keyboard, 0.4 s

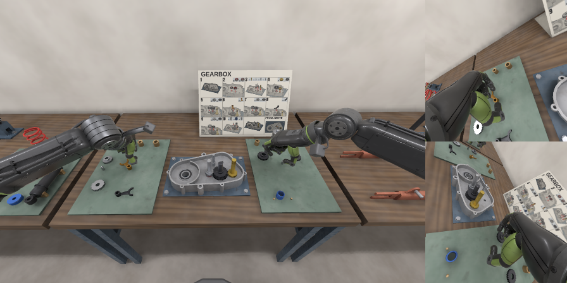R 222 444 384, 0 100 0, -77 0 64, 22, tips 16 21 106, 17 73 108, 6 44 74, -10 40 66, -22 39 60. L -272 450 404, 1 100 -1, 31 -1 -95, 17, tips 17 -25 106, 17 -70 107, 6 -43 75, -10 -40 66, -21 -39 60. Base. Head 0 43. Camera 543, 0 68 73, 100 0 0

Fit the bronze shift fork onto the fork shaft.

L> a16 f7 w5 q15
